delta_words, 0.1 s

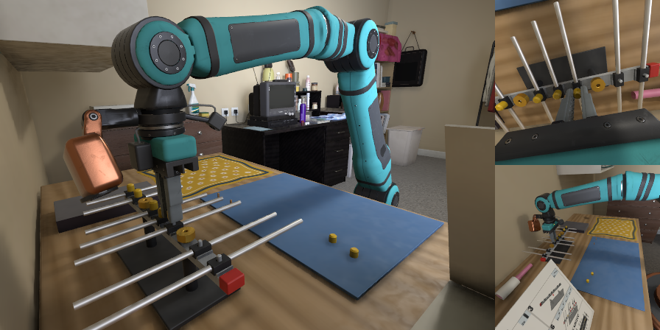R -124 177 372, 0 100 0, 66 0 -75, 14. Base. Camera 303, -1 27 96, 100 3 0

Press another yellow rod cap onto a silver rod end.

R down 3 near 1 close 14 B500500500
